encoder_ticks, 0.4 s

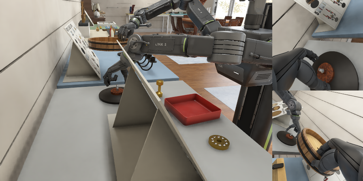R joints -19 136 -1 95 31 35 87, 562 -313 181, 33 29 -90, 67 60 43, 4, tips 14 31 104, 18 48 106, 4 47 105, -11 48 102, -23 55 91. L joints 102 15 -104 68 89 -50 27, 656 -5 55, 0 0 -100, -86 50 0, 70, tips 13 1 104, 20 -81 106, 5 -81 105, -8 -34 55, -18 -33 50. Torso joints 537. Base. Camera 758 753 366, -22 -89 -41, -97 23 1
1837,3599,2032,3133,2398,2446,3037,4,14,31,104,18,48,106,4,47,105,-11,48,102,-23,55,91,3208,2219,866,2818,3061,1474,2351,70,13,1,104,20,-81,106,5,-81,105,-8,-34,55,-18,-33,50,537,0,0,2048

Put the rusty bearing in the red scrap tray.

1841,3590,2034,3137,2400,2441,3030,0,18,76,68,14,13,81,4,36,99,-10,40,98,-23,53,91,3196,2224,857,2830,3036,1492,2374,70,13,2,104,20,-81,106,5,-81,105,-8,-34,55,-18,-33,50,537,0,0,2048
